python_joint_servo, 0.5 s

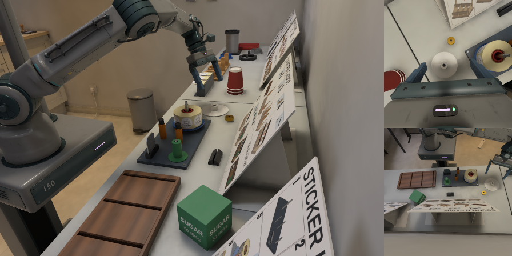R joints -34 61 60 75 -76 86 -61, 412 528 890, 42 -16 -89, -33 -95 1, 110. Torso joints 451. Camera 745 -404 1235, -37 80 -48, 92 38 -6
arm.servo_j([-0.602, 1.058, 1.048, 1.314, -1.331, 1.496, -1.060])
arm.gripper.move(0.110)
torso.move(0.451)

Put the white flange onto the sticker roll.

arm.servo_j([-0.668, 1.173, 0.963, 1.254, -1.393, 1.407, -1.030])
